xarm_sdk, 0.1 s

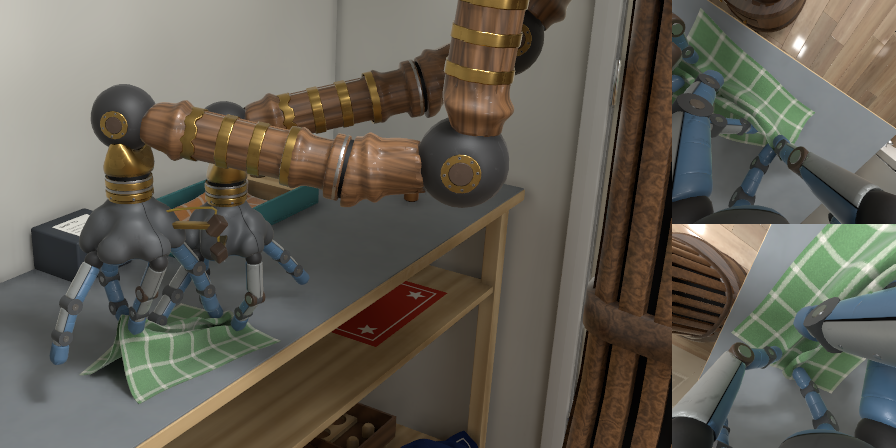R 463 307 21, -3 0 -100, 100 -6 -3, 30, tips 0 -18 179, 146 0 158, 0 32 180, -146 0 157. L 439 492 79, -4 1 -100, -99 9 4, 0, tips 0 -9 174, 116 0 177, 0 -27 174, -116 0 177. Base. Camera -531 1216 700, 61 -70 -37, -75 -67 3
right.set_servo_cartesian([463.1, 307.0, 20.6, -178.1, 0.0, 86.5])
right.set_gripper_position(131)
right.move_thumb(0.0, -17.5, 179.1)
right.move_index(145.6, 0.0, 157.9)
right.move_middle(0.3, 32.3, 179.6)
right.move_ring(-146.0, 0.0, 157.2)
left.set_servo_cartesian([438.9, 491.9, 78.6, 177.8, 0.2, -95.3])
left.set_gripper_position(0)
left.move_thumb(0.0, -8.5, 174.5)
left.move_index(115.6, 0.0, 177.1)
left.move_middle(0.4, -26.6, 174.5)
left.move_ring(-115.6, 0.0, 176.8)
base.move(0.0, 0.0, 0.0)

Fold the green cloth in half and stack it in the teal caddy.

right.set_servo_cartesian([457.0, 305.7, 18.5, -177.6, 0.1, 86.5])
right.set_gripper_position(102)
right.move_thumb(0.0, -12.5, 179.1)
right.move_index(145.9, 0.0, 157.7)
right.move_middle(-0.4, 29.8, 179.0)
right.move_ring(-146.0, 0.0, 157.7)
left.set_servo_cartesian([437.4, 492.0, 79.4, 177.8, 0.2, -95.3])
left.move_thumb(0.0, -31.9, 156.7)
left.move_index(115.5, 0.0, 177.2)
left.move_middle(0.4, 6.3, 153.5)
left.move_ring(-115.6, 0.0, 176.7)
base.move(-0.1, 0.2, 0.0)
